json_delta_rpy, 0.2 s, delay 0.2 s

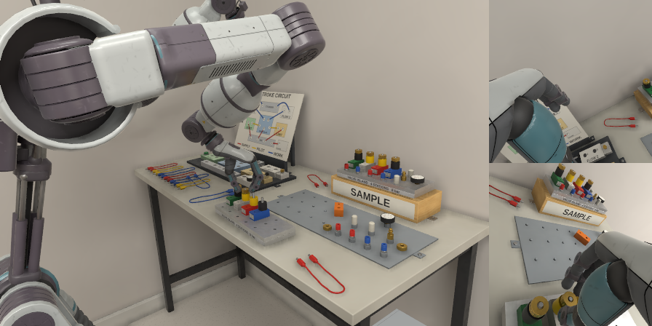R 561 43 948, 4 -5 -100, 71 -70 7, 26, tips 21 35 153, 33 81 155, 9 81 154. L 752 160 1326, 0 0 -100, -100 0 0, 119, tips 22 14 152, 30 -130 154, 6 -130 154. Camera -125 -869 1372, 58 76 -29, 78 -62 -7

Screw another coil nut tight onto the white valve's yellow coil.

{"right": {"position": {"x": 0.3, "y": -0.1, "z": 0.0}, "rotation": {"roll": 0.1, "pitch": -0.2, "yaw": 23.4}}, "left": {"position": {"x": 0.2, "y": -0.4, "z": 0.0}}}
